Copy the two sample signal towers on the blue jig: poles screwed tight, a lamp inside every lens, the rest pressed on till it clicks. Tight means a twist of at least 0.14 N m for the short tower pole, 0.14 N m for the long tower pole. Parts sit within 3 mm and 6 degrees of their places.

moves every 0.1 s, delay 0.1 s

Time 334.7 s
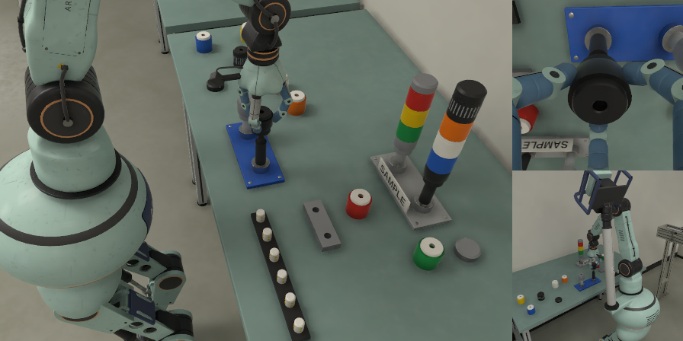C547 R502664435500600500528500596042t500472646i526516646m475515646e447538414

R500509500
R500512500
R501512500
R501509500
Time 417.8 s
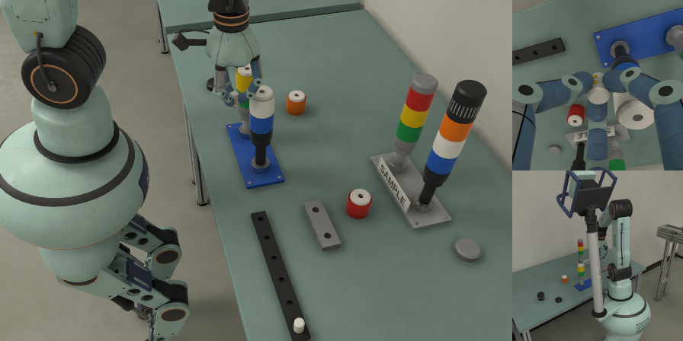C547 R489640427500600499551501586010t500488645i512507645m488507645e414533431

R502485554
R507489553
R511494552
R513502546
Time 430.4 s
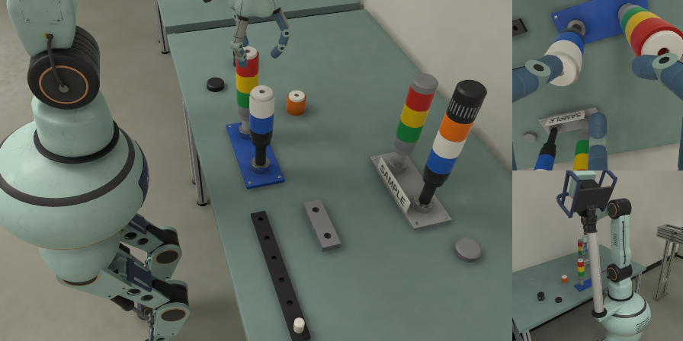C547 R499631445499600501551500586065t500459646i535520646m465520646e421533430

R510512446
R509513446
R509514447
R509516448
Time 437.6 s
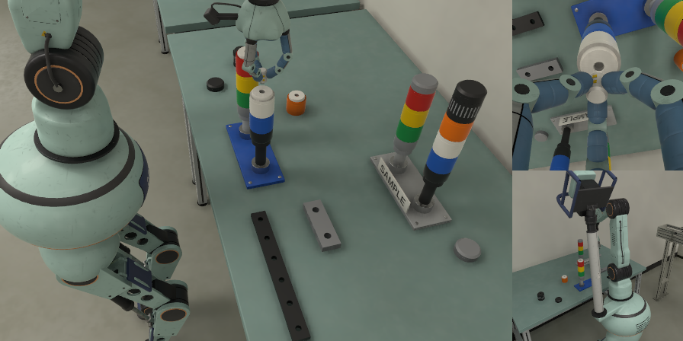C547 R502634435500600500551500586011t500487644i511506644m488507643e424534430

R501505501
R501511502
R501513502
R501511501
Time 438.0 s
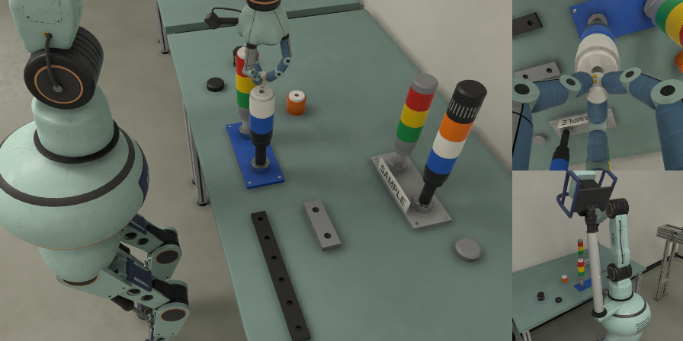C547 R502637436500600500551500586011t500487644i511506644m488507643e425534431

R499509500
R499507500
R500505500
R500504499
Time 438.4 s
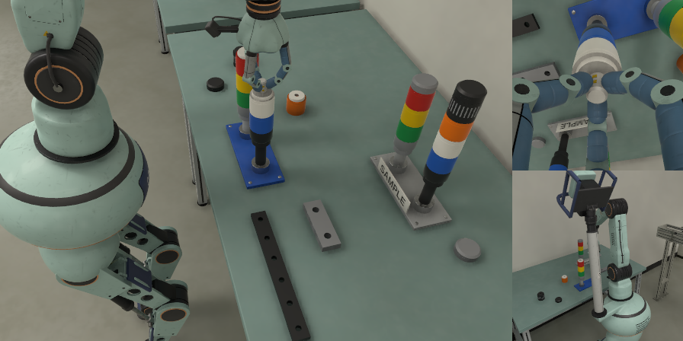C547 R502641436500600500551500586011t500487644i511506644m488507643e427534431

R500503499
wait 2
R501502500t500513493i482490488m517490489
R501501500t500500501i499500500m501500500
R500500500t500498500i502501500m499501500
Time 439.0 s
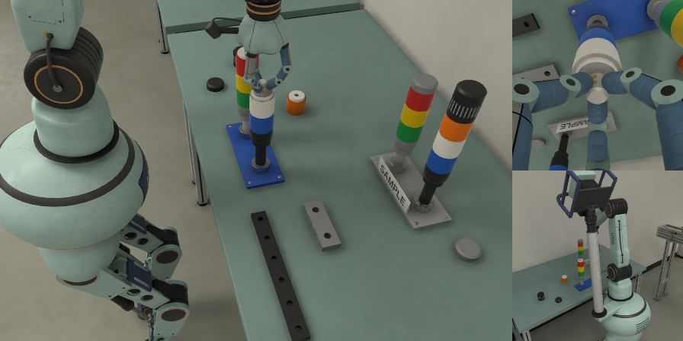C547 R502641436500600500551500586011t500487643i511507644m487507644e428534431

R500499500t500496500i503502500m497502500
R500491499t500488501i511506501m490505501
R500482500t500475502i523513502m478512502
R502476507t500480502i519511502m482510502
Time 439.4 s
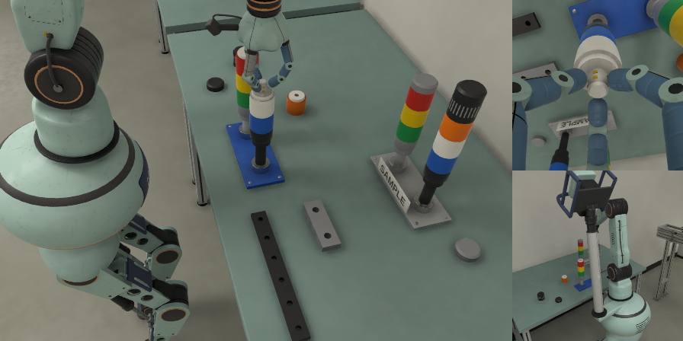C547 R502638436500600500551500586028t500478645i518511645m481511645e427534431

R507477517t500488501i512507501m489507501
R514488532
R520502544
R523513549t500499500
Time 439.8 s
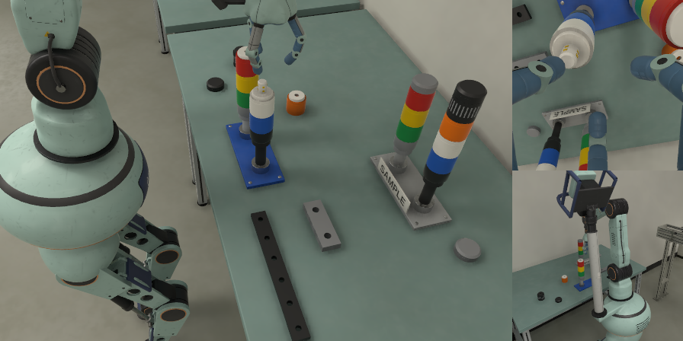C547 R506631446500600500551500586062t500461646i534520646m466520646e426534431

R522519548
R519523545
R516526541
R516530540
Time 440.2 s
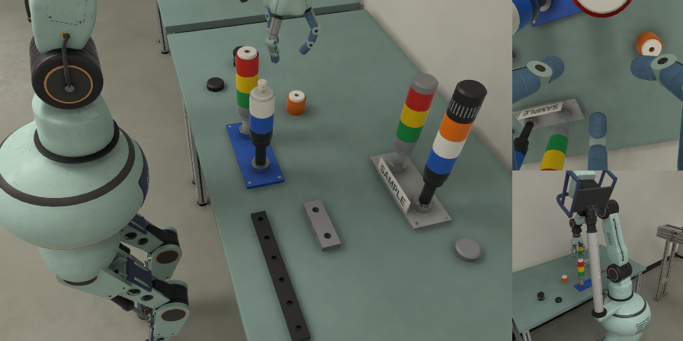C547 R515640466500600499551501586063t500460646i534520646m466520646e441538437

R516534538
R515540536
R514544533
R514548528
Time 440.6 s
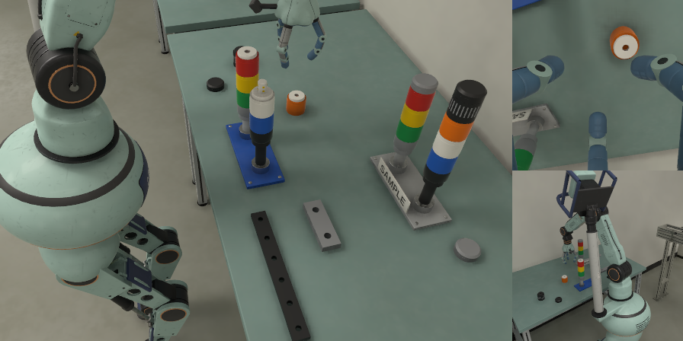C547 R522658484499600499551501586063t500460646i534520646m466520646e459548449

R513548521
R508546516
R504541511
R502532506
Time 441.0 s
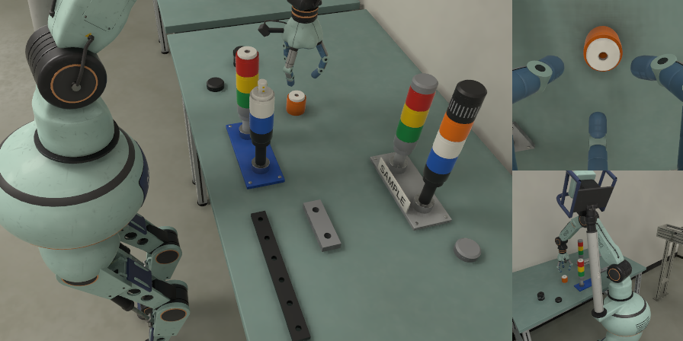C547 R526677491500600500551501586063t500460646i534520646m466520646e470558457

R502521503
R501510501
R500503500
hold
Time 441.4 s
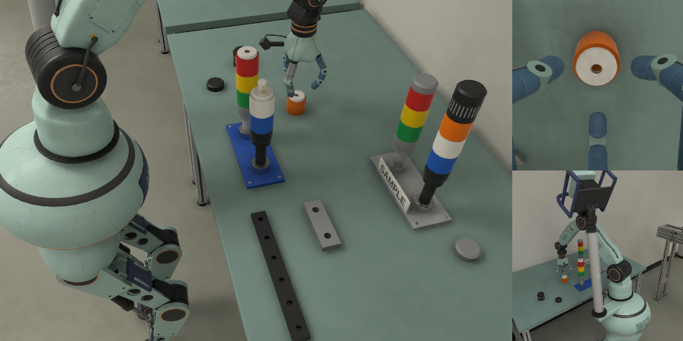C547 R527683492500600500551500586063t500460646i534520646m466520646e472561459

hold
R499510500
R498521500
R498526500
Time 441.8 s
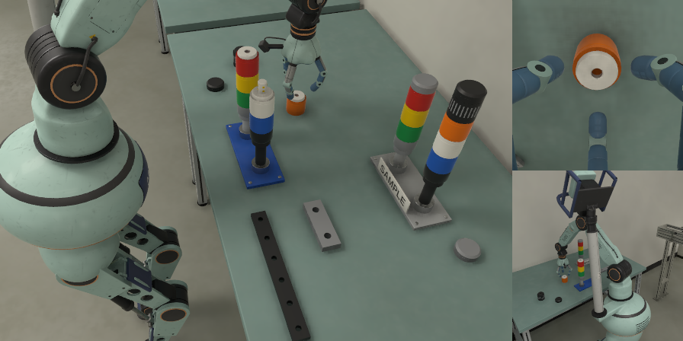C547 R526686492500600500551500586063t500460646i534520646m466520646e473562459

R499525500
R500521500
R501515501
R500508501
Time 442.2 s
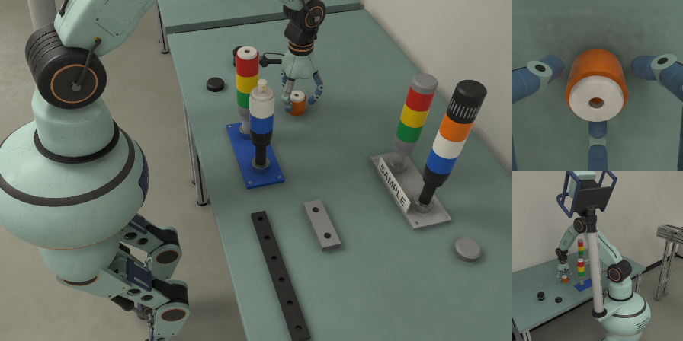C547 R526696492500600500551500586063t500460646i534520646m466520646e477567462

hold
hold
hold
Rt500505500i496498500m504498500
hold
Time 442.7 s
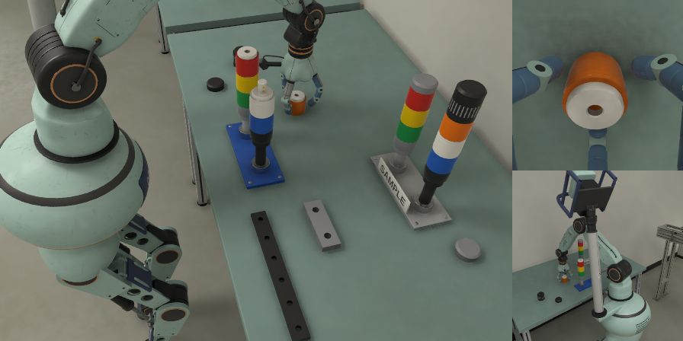C547 R526697493500600500551500586061t500461646i533519646m467519646e477569462

Ri496498500
Rt500505500i496498500m503498500
Ri496498500m503498500
Rt500504500i496498500m503498500
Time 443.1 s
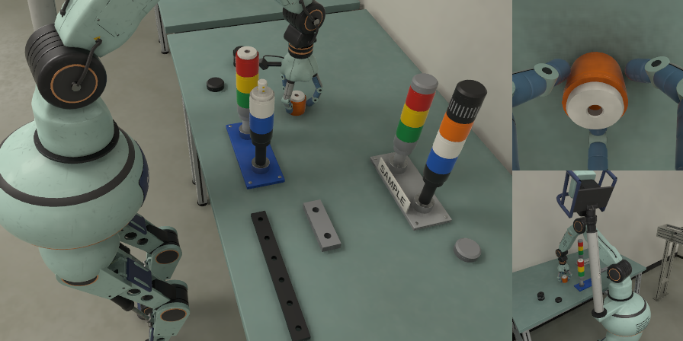C547 R526697493500600500551500586051t500467646i529517646m471517646e477569462

Rt500505500i496498500m503498500
Rt500499500i496498500m499500500
R500494499t500499500i497498500
R501485498t500507498i493495498m508495498
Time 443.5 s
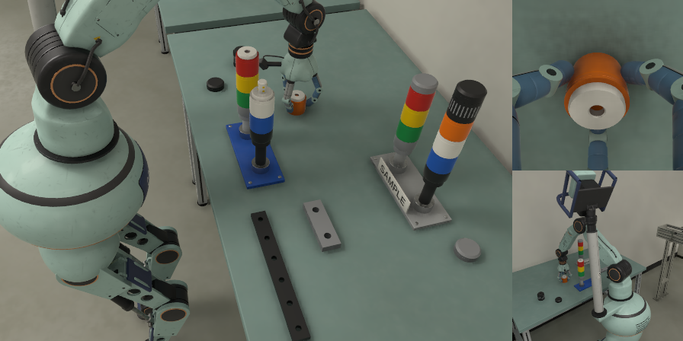C547 R526697493500600500551500586047t500468647i525515647m471517646e477569462

R501472495t500522492i478487488m525486489
R499457489t500532484i466480476m537478477
R496449484t500534482i463478472m539477473
R492448482
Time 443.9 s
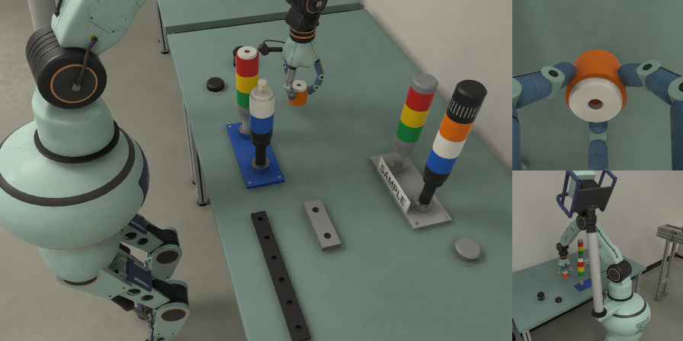C547 R526682489500600501551499586042t500472646i523514645m473516646e472561458

R490449480t500532483
R488450477
R487452473499500501500
R486453470
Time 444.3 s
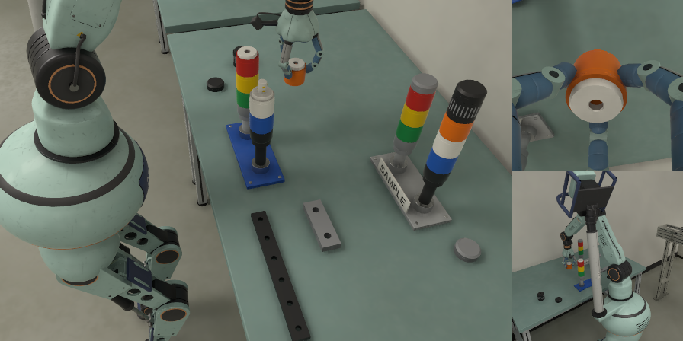C547 R521660480501600501551499586041t500472646i523514645m474516646e460548448

R485456467
R483459464
R483462462
R485464461i464479474m539476473
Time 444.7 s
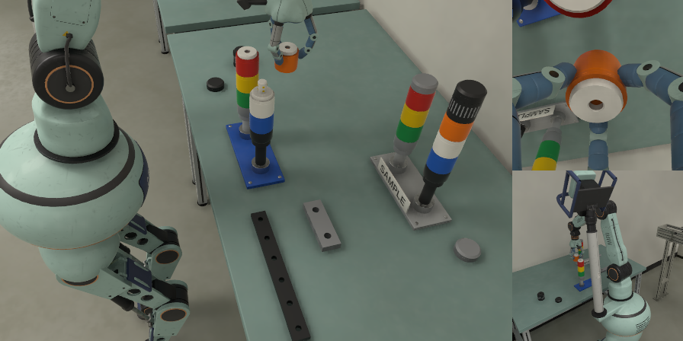C547 R514642465500600500551499586041t500472646i523514645m474516646e444539438

R485466459
R484469457
R483475457
R484483459
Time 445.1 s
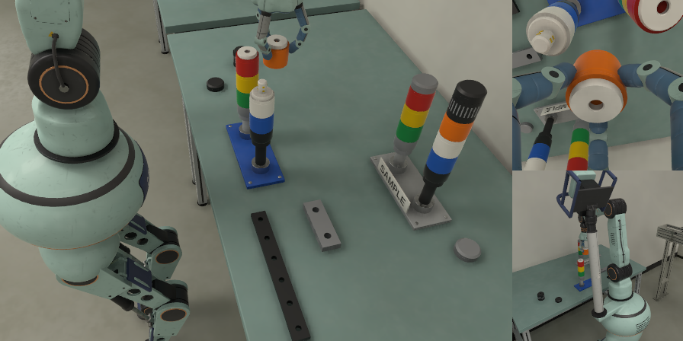C547 R506626445500600501551499586041t500472646i523514645m473516646e426534431

R486494467
R492506481
R497510492
R500506498
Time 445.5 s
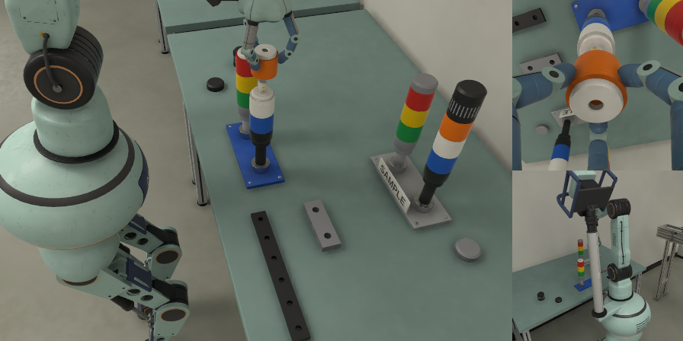C547 R502627436500600500551500586041t500472646i523514645m473516646e421533430

hold
R499500500
hold
R500505500
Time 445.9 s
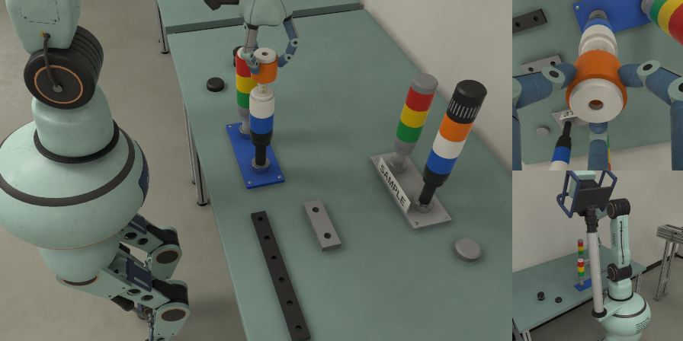C547 R502628435500600500551500586041t500472646i523514645m473516646e422533430

R500513501
R499518502
R499520501
R499517500
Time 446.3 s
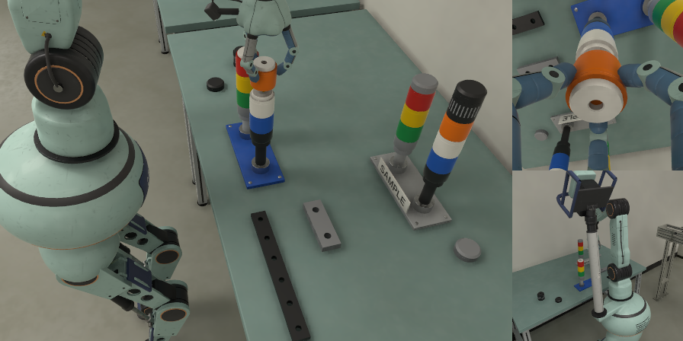C547 R502635436500600500551500586041t500472646i523514645m473516646e424534431

R500510500
R500506500
R500505500
R500505500
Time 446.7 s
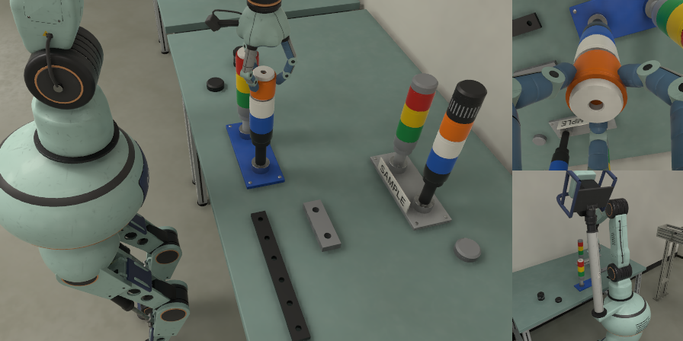C547 R502638436500600500551500586041t500472646i523514645m473516646e426534431

R500505500
R500505500
hold
Ri463480474
hold
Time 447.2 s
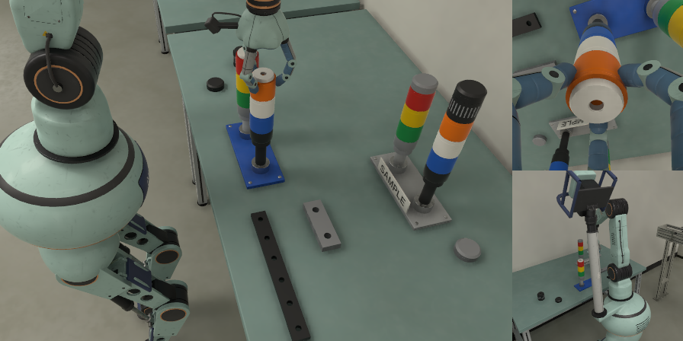C547 R502639436500600500551500586042t500472645i523514645m473516645e426534431

hold
Rt500517493i479489490m522487490
Rt500499500i500499500m501500500
R500504501t500498500i502501500m499501500
R500501501t500496500i503502500m497502500
R500492500t500492500i509505500m493504500
R500479501501500500500t500490501i510506501m492504501
R500463504t500493501i507504501m496502501
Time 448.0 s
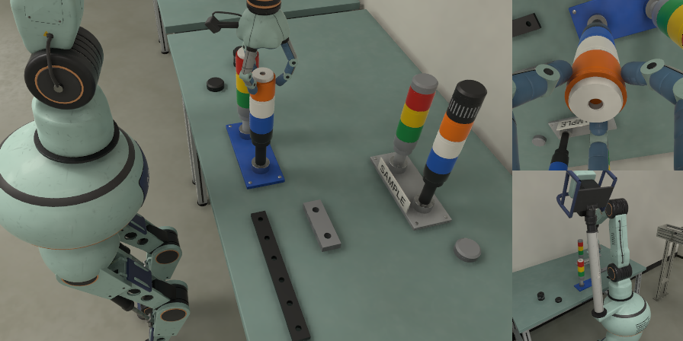C547 R502638436500600500551500586051t500466646i527516646m470519646e426534431

R499453508t500498501
R498454520i501500500m500499500
R496463533
R495480545
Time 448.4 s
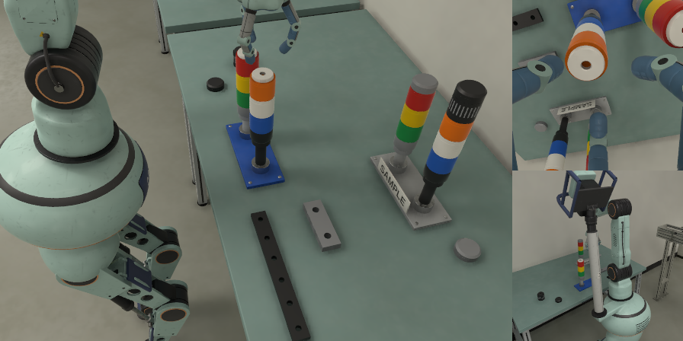C547 R501620441500600500551499586064t500460647i534520646m466521647e419533430

R495497551
R493511555
R492520555
R494524553
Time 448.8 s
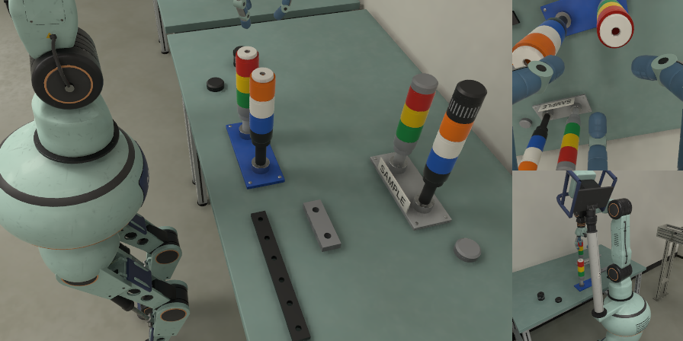C547 R499617462500600500551500586064t500461647i534520646m465520647e421533429

R496526551
R496528550
R494530549
R493533548
